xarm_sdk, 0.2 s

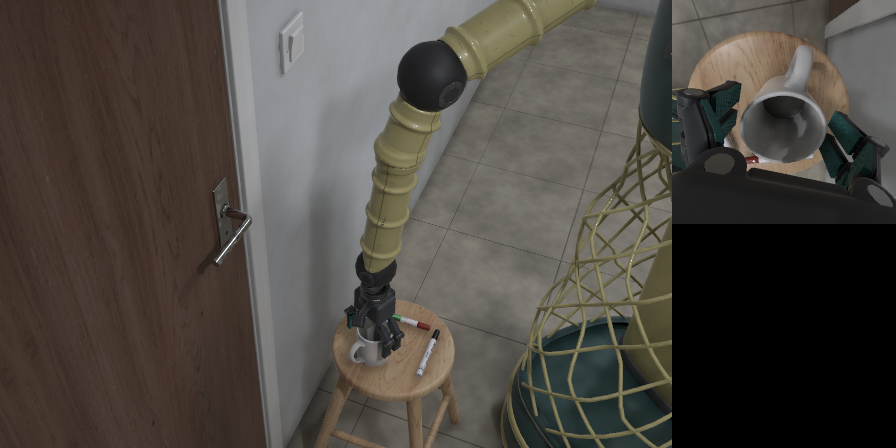R 624 -203 521, -1 -1 -100, 34 -94 0, 102. Camera 1135 839 1964, -27 -67 -69, -93 37 0
arm.set_servo_cartesian([624.0, -202.6, 521.2, 179.9, 0.9, 20.1])
arm.set_gripper_position(771)

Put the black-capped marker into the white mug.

arm.set_servo_cartesian([624.2, -202.7, 532.9, 179.9, 0.9, 20.1])
